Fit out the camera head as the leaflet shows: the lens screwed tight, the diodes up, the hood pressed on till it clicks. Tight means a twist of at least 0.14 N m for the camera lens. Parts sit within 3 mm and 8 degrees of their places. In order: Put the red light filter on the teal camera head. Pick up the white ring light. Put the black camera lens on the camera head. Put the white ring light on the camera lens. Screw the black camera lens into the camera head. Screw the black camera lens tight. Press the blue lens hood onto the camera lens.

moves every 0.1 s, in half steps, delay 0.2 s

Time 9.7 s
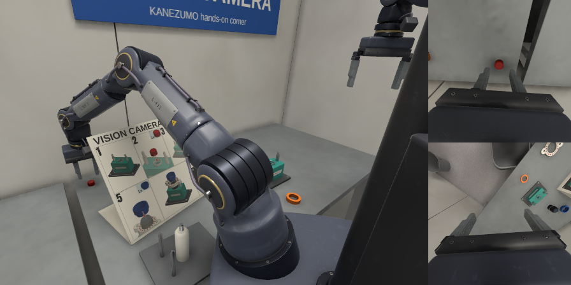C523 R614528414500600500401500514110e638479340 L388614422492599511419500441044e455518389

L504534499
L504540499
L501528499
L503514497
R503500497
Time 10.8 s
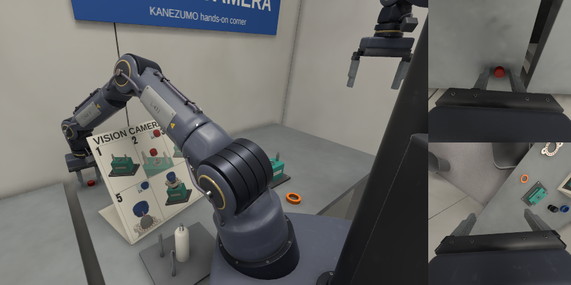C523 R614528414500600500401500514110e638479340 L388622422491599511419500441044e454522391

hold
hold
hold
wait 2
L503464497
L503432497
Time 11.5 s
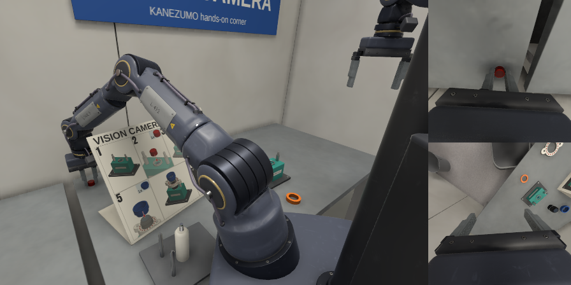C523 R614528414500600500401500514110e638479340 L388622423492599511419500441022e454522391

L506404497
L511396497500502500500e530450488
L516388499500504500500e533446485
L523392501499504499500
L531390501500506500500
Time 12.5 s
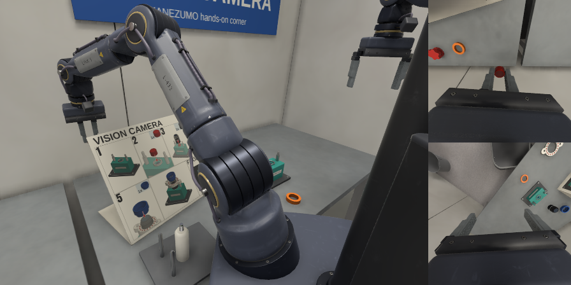C523 R614528414500600500401500514110e638479340 L398577423492599512416500446022e469497380

L585424505500514500500
L592434504499516499500
L600440507499518499500
L603448507500520500500
L606458507500520500500
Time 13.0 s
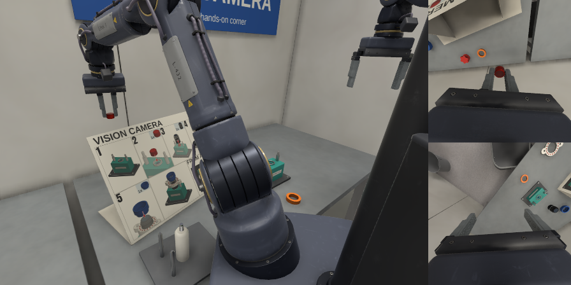C523 R614528414500600500401500514110e638479340 L418556425494599513410500457022e480484367

L612466507500520497500
L612474507499520499500
L612478507500520500500
L612484507500520500500
L613488505501520499500
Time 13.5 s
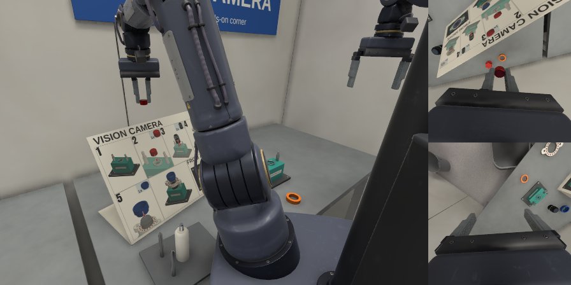C523 R614528414500600500401500514110e638479340 L449545428496599513403500476022e483478348

L614494507500520497500
L614496507499520499500
L616498508500522500500
L614498507500522500500
L613500505500520500500
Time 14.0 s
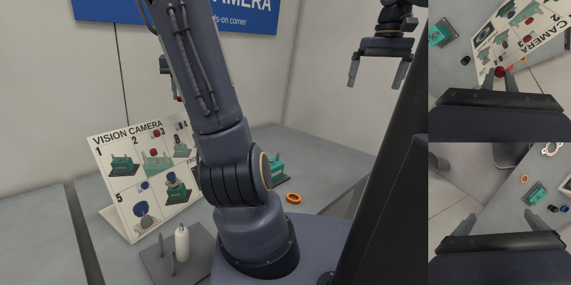C523 R614528414500600500401500514110e638479340 L479543431499599514400500494022e483478345

L607502505501518499500
L605506505500520497500
L602510505499520499500
L599514505500518500500
L597520507501518499500
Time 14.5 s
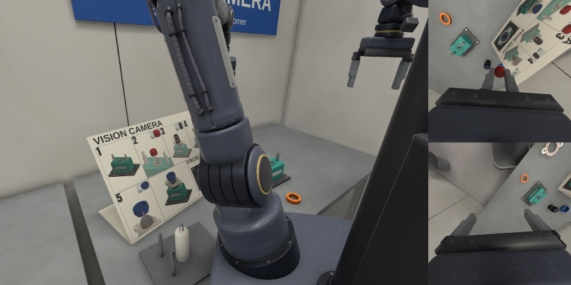C523 R615528414500600500401500514110e638479340 L508544433502599514401500513022e486478351

L596528505501518499500
L593534505500516500500
L589542504500516500500e546500539
L581548503501514499500
L572556503501514499500
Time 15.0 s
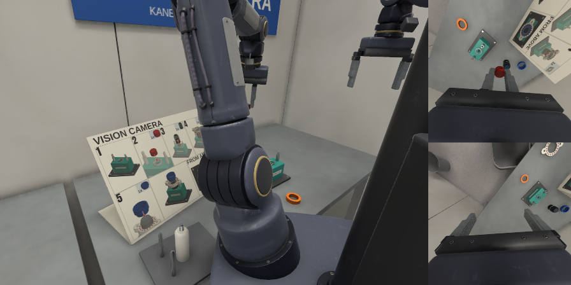C523 R615528414500600500401500514110e638479340 L533552436503599513404499528022e496477361

L561560503501512499500
L552566503500510500500
L545568501500508500500
L534570501501506499500
L525568501501504499500
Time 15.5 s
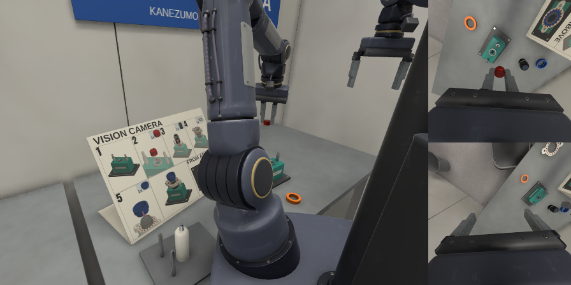C523 R615528414500600500401500514110e638479340 L550568437505599513408499538022e506480372

L518568499499504499500
L513568499
L507566499501502499500
L504564499
L501560499
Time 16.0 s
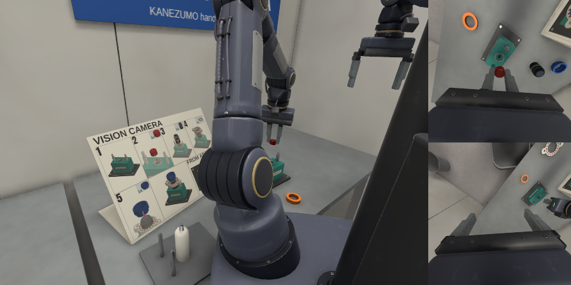C523 R615528414500600500401500514110e638479340 L556585438506599512409500541022e512483379

L500548497500500500500
L497528497
hold
L499498499
hold
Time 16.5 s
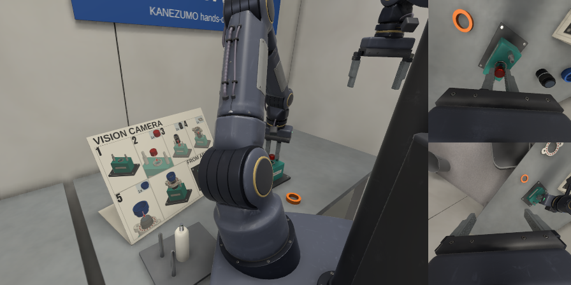C523 R615528414500600500401500514110e638479340 L556599438506599513409500542022e517487386

hold
hold
L499500499
hold
L496500498
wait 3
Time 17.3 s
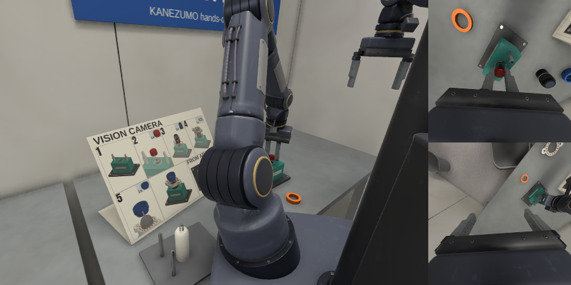C523 R615528414500600500401500514110e638479340 L556599438506599513409500542022e517487386

L501502499
L500506500
L499512499
L499516499
L500518497
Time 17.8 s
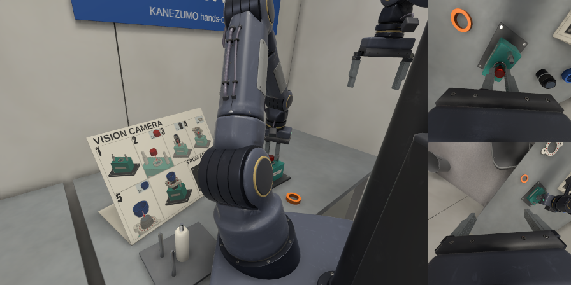C523 R615528414500600500401500514110e638479340 L556600438506599513409500542022e518488386

L499516499
L499510499
hold
hold
hold
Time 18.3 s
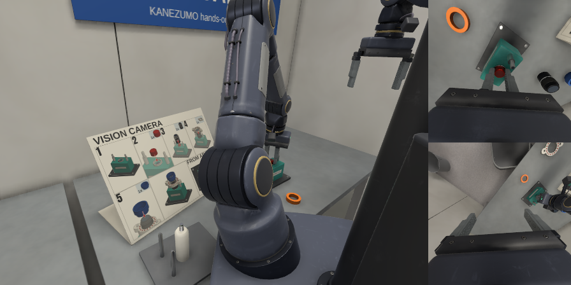C523 R615528414500600500401500514110e638479340 L556604438506599513409500542022e519489388

L500498497500500500512
hold
hold
L499500499
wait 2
L499494499
L499476499
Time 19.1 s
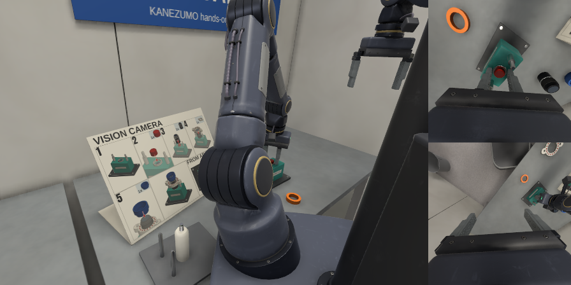C523 R615528414500600500401500514110e638479340 L556604438506599513409500542034e519489388

L500456497
L500442497
L499438499
L499450499
L500468500
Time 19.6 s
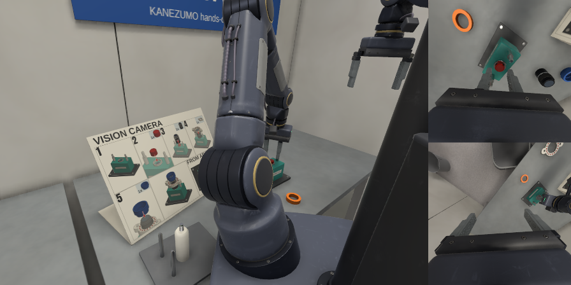C523 R615528414500600500401500514110e638479340 L556594438506599513409500542034e515485383

L500486497
L500494497
hold
hold
L499500499
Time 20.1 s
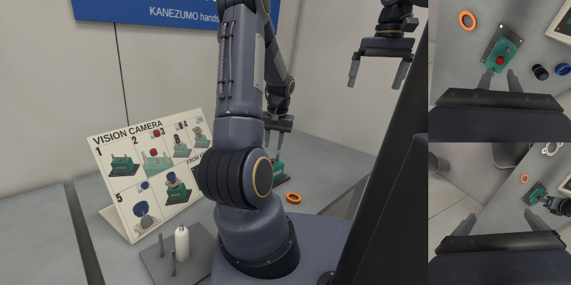C523 R615528414500600500401500514110e638479340 L556589438506599513409500542034e514484381

B501497506
B504491516
B506484528
B508478539
B511472550
B514467558
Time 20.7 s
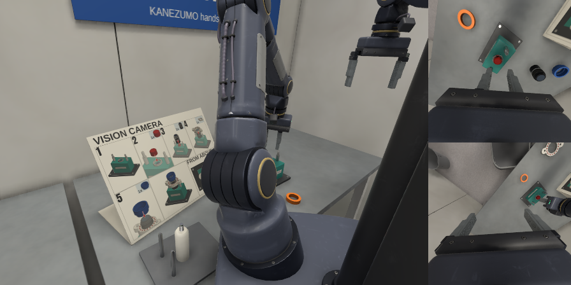C523 R614528418500600500400500510110e640479344 L554589439505599513408500538034e515484380

B515464565
B517460573
B518458577
B519456579
B519456579
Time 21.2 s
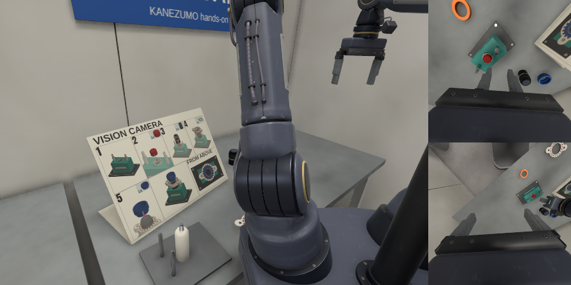C523 R608528435500600500401500484110e653479374 L545589441502599514401500514034e522484373

B520456581
B519458577
B517460573
B515464565
B513468558
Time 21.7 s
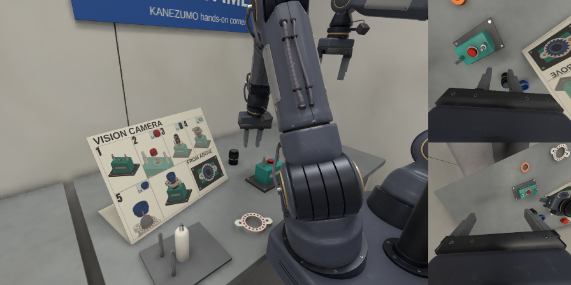C523 R596528453500600500410500457110e656479406 L534589441498599514401500485034e531484369

B510474547
B508479538
B506486526
B503492514
hold
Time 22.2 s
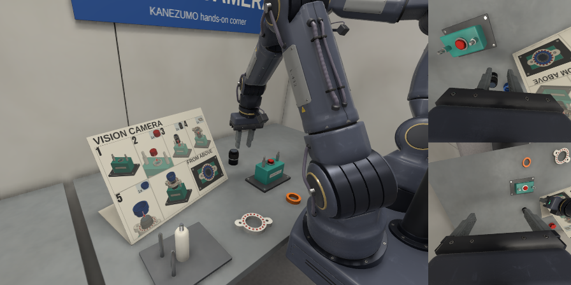C523 R587528461500600500418500442110e654479423 L528589438496599513405500468034e536484368

hold
hold
hold
hold
hold
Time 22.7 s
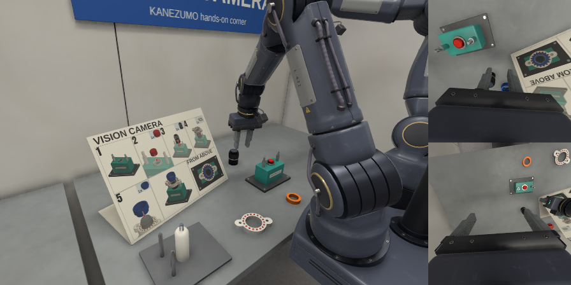C523 R585528462500600500420500440110e654479425 L527589438495599513406500466034e537484367

hold
R479524501500498500500 L502508468499484499500
R455550505500494500500 L504518438496468498500
R436568506500492500500 L503526414496458498500
R428578508501490501500 L505530401494450497500
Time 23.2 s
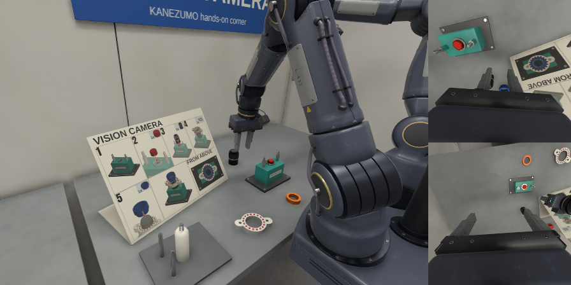C523 R582532463500600500420500439110e653479426 L527590434495599512409500459034e537483367

R423584510501490501500 L508534393496446496500
R423584510500490500500 L508534393496446496500
R425584508500492500500 L508532396494446494500
R423584510501492501500 L508532396494446494500
R422584511501490501500 L510532394494446494500
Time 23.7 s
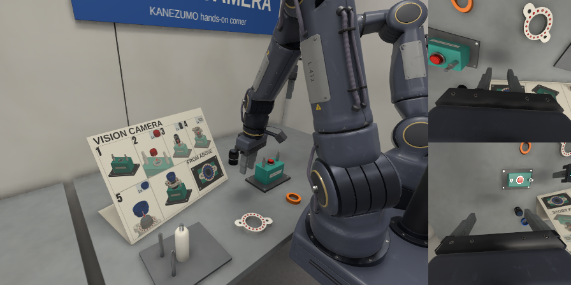C523 R563553465501600499426500433110e637484436 L529599408494600505436501423034e541479357

R423584510501490501500 L509534397497448494500
R425586511501490501500 L508538407497452494500
R425584511501490501500 L508542418497458494540
R423584512501490501500 L506542445497472497540
R426582510501492501500 L505538470499486499540
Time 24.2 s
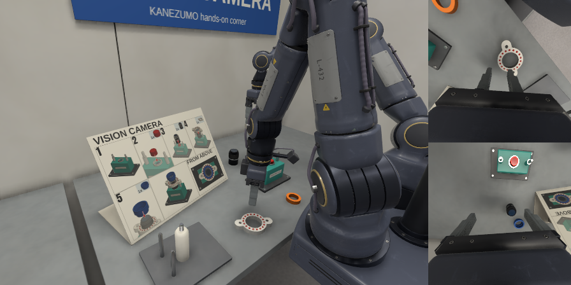C523 R541578468501600500433500426110e612497446 L531610380499600501482501402034e540478353

R435580510501492501500 L503522489500496500540
R445578509501492501460 L502506496500500500539
R462568506501496501460 L501498499500500500500
R480552502501498501460
R496526501500500503460
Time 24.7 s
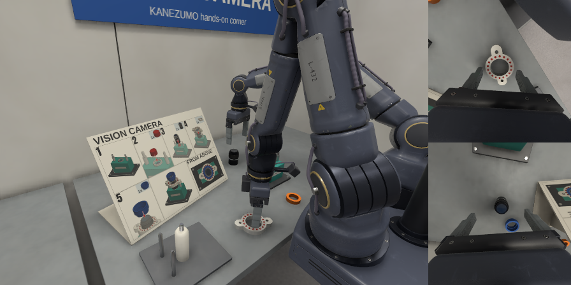C523 R524599470501600500438501422106e595514449 L532615377500600500488500401085e538480359

hold
hold
hold
hold
hold
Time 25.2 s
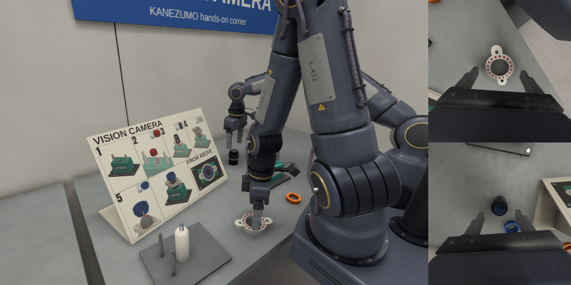C523 R524602471500600500438500422066e594516450 L532615377500600500488500401094e538480359

R501498499
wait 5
R503498497
hold
hold
hold
R503514500 L501520499
R503530500 L501540499
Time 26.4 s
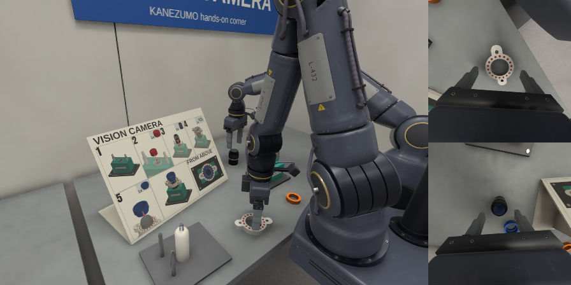C523 R524602470500600500438500422066e594515450 L532615377500600500488500401094e538480359

R504540502e494522511 L501544499
R503536500e496520510 L503536500500502500460
R503530497e496518507 L504520499500502500460
R503524497 L501506499501500501460
R503514497
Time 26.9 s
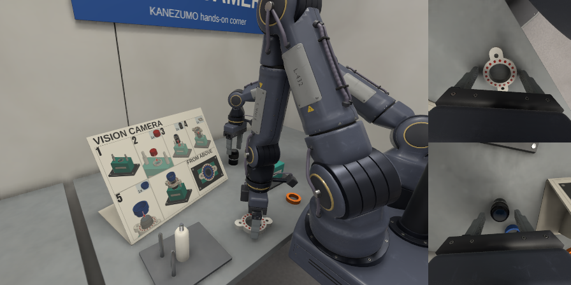C523 R524610471500600500438500422066e593519451 L532624377500600500487500401094e534486371

L501498499500500500460
L501498499500500500460
R503498500501500499460 L501500499500500500490
R501498499501500499460 L501500499500500500490
R501498499501498501460 L501498499500500500490
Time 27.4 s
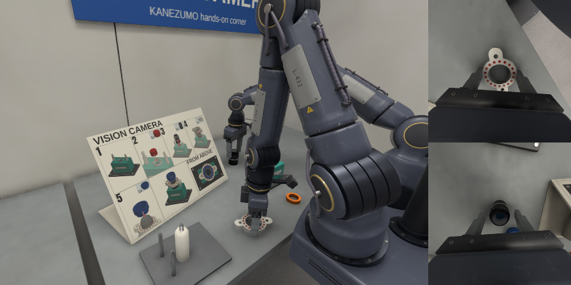C523 R524613470500600500438500422066e593521452 L532624377500600500488500401072e534487372

hold
R501498499500500500500
R501498499500500500460
R501498499500500500490
R501498499500500500490
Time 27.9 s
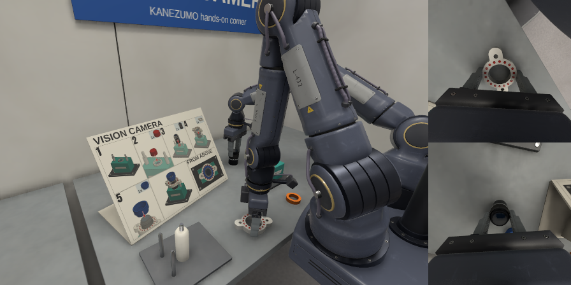C523 R524613470500600501438501421043e592520451 L532624377500600500488500401072e534487371

R501498499500500500490
hold
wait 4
R506470494500484500500
R513444488500464500500
R522438479500434500500
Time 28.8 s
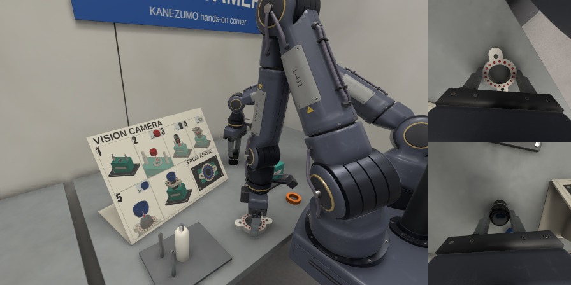C523 R524611470500600500442501419043e593519451 L532624377500600500488500401072e534487371

R530452471500408500500
R533462468500394500500
R532470467499392499500
R533474465499390499500e538488519
R532476467500392500500e538492519
